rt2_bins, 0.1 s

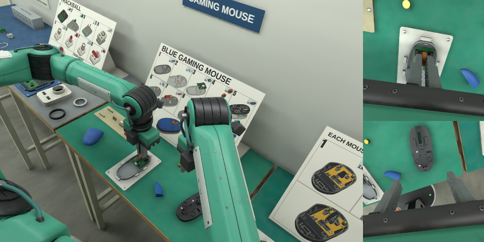R 424 -421 953, 0 0 -100, -33 -94 0, 78. L 482 -200 845, 0 0 -100, -14 -99 0, 7. Camera 76 -563 1478, 65 37 -67, 55 -83 7

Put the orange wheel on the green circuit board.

0 128 128 128 128 128 128 73 128 128 128 128 128 128 238
